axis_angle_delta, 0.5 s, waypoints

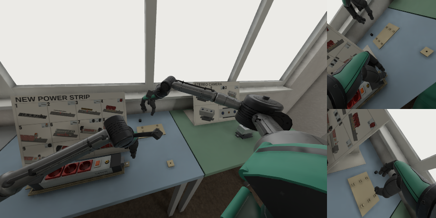R 599 -299 144, 0 1 -100, 95 30 0, 42, tips 15 18 124, 23 75 126, 6 75 125, -10 40 66, -22 39 59. L 420 -137 93, -13 7 -99, -86 49 15, 0, tips 15 -38 124, 16 -54 126, 6 -45 65, -10 -42 57, -22 -41 52. Base. Camera 144 -53 509, 66 -51 -55, -57 -82 9

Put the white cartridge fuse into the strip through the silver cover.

right position: 0.0 0.0 0.0; gripper: 4.2; thumb: 0.0 0.0 0.0; index: 0.0 0.1 0.0; middle: 0.0 0.0 0.0; ring: 0.0 0.0 0.0; little: 0.0 0.0 -0.1
left position: 4.8 9.0 -0.2; rotation: 0.28 0.50 0.82 12.3; thumb: 0.1 -0.8 -0.3; index: 0.1 0.8 -0.3; middle: 0.0 0.0 0.0; ring: 0.0 0.1 0.1; little: 0.0 0.0 0.0
base: 0.0 0.0 0.0
